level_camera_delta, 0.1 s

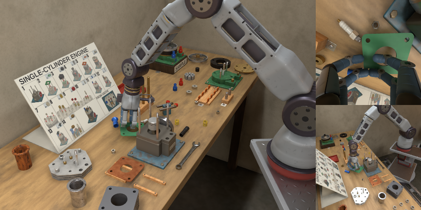R -122 736 1066, -17 99 -2, 14 0 -99, 17, tips 18 -16 131, 18 17 131, -18 7 130, -18 -6 130. Base. Camera 761, 0 52 86, 100 0 0

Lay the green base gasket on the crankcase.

R498492502500500500485t500502499i500496498m500497498r500503498 B500500500
